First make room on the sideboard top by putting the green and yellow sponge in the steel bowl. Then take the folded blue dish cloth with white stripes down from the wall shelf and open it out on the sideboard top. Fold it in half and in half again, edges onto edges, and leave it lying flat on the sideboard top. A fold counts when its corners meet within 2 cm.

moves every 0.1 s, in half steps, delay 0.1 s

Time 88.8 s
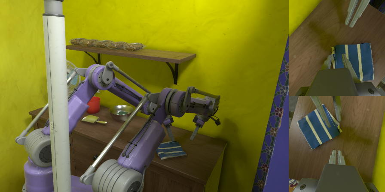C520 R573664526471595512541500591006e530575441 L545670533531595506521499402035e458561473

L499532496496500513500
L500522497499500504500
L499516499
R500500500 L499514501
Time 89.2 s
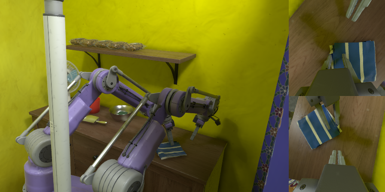C520 R573664526471595512541501591006e530575441 L545676532526597504522498402035e461565474

hold
L501502499500500500485
L501500493
L503500489
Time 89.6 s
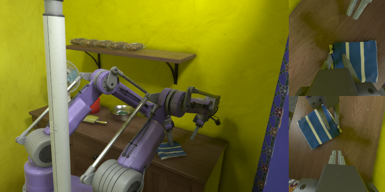C520 R573664526471595512541501591006e530575441 L545677532526597504522498402022e461565474

L503500492
hold
hold
hold
L500500497507500501494
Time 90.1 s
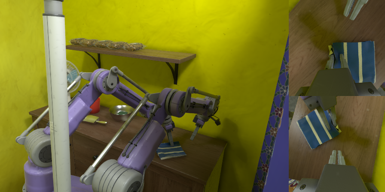C520 R573664526471595512541501591006e530575441 L545677531526597504522498402020e461565474

L500500494514500503490
L503500492511500503492
L503500492504500501495
L501500493
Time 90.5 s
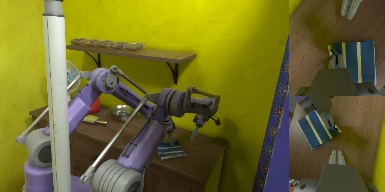C520 R573664526471595512541501591006e530575441 L545676529524596511522506403003e462563471

L501500496
hold
R499500501 L500494497499500499500
R497504511 L497478492496500496500
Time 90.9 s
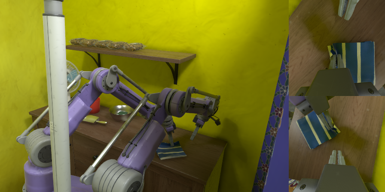C520 R573664526471595512541501591006e530575441 L546676528524596511522505403003e461563471

R493508521 L494460486491500492500
R490512527501502499500 L493448476494500486500
R490512527 L493444468500500480500
R489510526 L494444455504500479500
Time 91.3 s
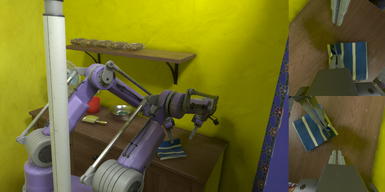C520 R571666531472595513542500591006e529579444 L545667524532594507522500402003e455554467

R490510527 L494448446504500479500
R490510527 L496456442504500482500
R492510525 L496464445503500483500
R496506516 L497478463
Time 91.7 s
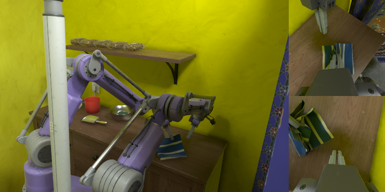C520 R569669537472595513542500591006e529584447 L543656513546588510522500402003e446545458

L499492487501500496500
hold
L501502501
hold
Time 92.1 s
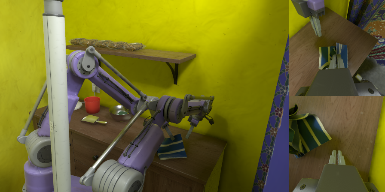C520 R569669538472595513542500591006e529584447 L543654509549586511522500402003e444544457

hold
hold
hold
L504524530497502511500
L510548558494502523500
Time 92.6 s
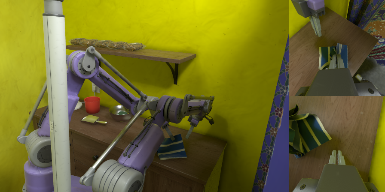C520 R569669538472595513542500591006e529584447 L543656512546588510521500402003e447545459

L512560565493500524500
L510562555494500523500
L507558544494500520500
R499500499 L506554534494500517500
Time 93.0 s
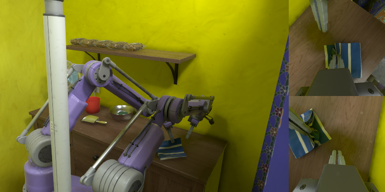C520 R569669538472595513542500591006e529584447 L546670524530595505521499402003e458558469

L504542518496500510500
L503530508499500504516
L500516503
hold
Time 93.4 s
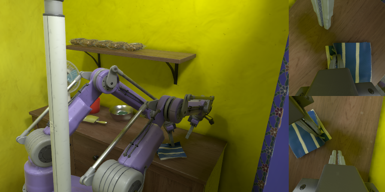C520 R569669538472595513542500591006e529584447 L546677527526597503521498402007e462564472

hold
hold
L500502506
L499502513
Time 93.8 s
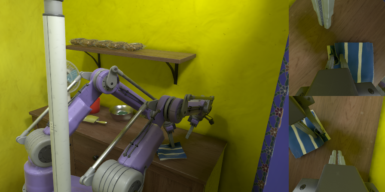C520 R569669538472595513542500591006e529584447 L546677527526597504521498402019e462564472

L497502511
L499500507
L500496503
L500494500
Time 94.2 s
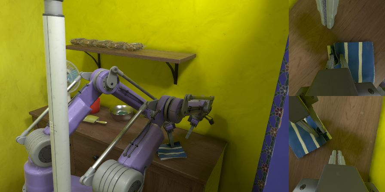C520 R569669538472595513542500591006e529584447 L546676529526597503521498402019e461564473

L500494500
hold
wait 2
L500500500500500500507
L500498503
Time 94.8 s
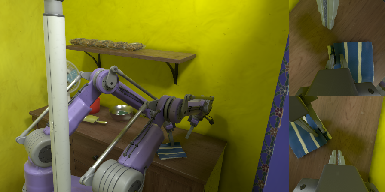C520 R569669538472595513542500591006e529584447 L546675529526597504521498402019e461564473

L501494504500500503510
L509496506500500508500
L516500504500500514500
L516502504500500511500
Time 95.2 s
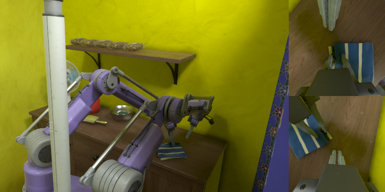C520 R569669538472595513542500591006e529584447 L547675530520598504521499402029e463567473

L514502503
hold
hold
hold
L503502503500498503495
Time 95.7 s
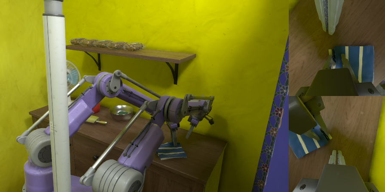C520 R569669538472595513542500591006e529584447 L549675530518598504521500402029e465568473

L504504504500498506500
L504504501
L501502499499500501495
L499502499500500500495
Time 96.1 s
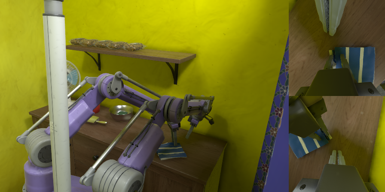C520 R569669538472595513542500591006e529584447 L550676531516599504522500402022e466570474

L500500500500500500495
L500500500500500500495
hold
hold
